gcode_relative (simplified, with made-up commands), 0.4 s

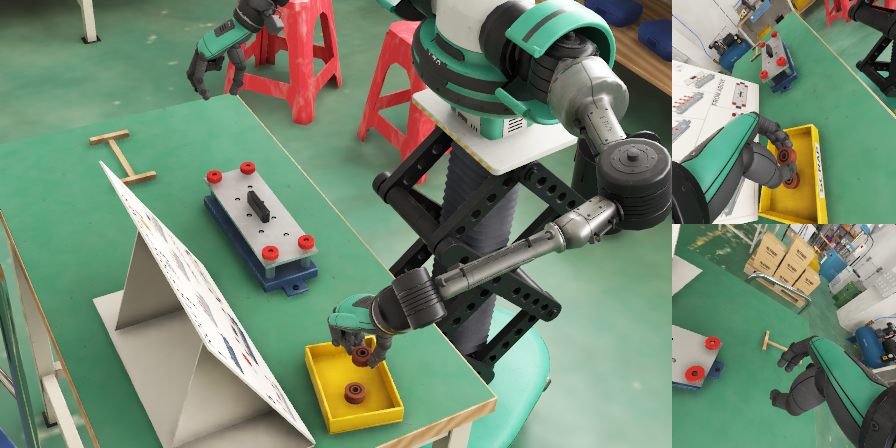R 436 -239 170, 0 0 -100, 97 -25 0, 36, tips 15 22 124, 24 72 125, 6 73 125, -10 40 66, -22 39 60. L 468 371 62, 0 0 -100, -20 98 0, 22, tips 15 -27 124, 24 -62 125, 6 -65 126, -10 -42 56, -22 -41 51. Base. Camera 997 1161 1053, -40 -67 -62, -88 48 5

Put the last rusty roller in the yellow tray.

T1 G91 G1 X0.0 Y0.0 Z0.0 A0.0 B0.0 C0.0 S35.9
T2 G91 G1 X-1.4 Y1.5 Z-33.8 A0.0 B0.0 C0.0 S7.2
